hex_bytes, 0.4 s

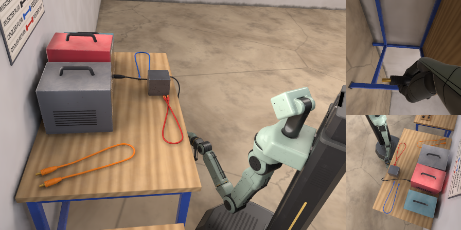R 166 1261 1428, 1 48 88, -95 -28 17, 0, tips 23 60 144, 30 69 150, 8 56 144, -13 52 67. Base. Camera 1725, 5 61 79, 100 -8 0

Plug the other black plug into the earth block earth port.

8F693D89F691630605FFF800800800800800800800800800800800800800800800
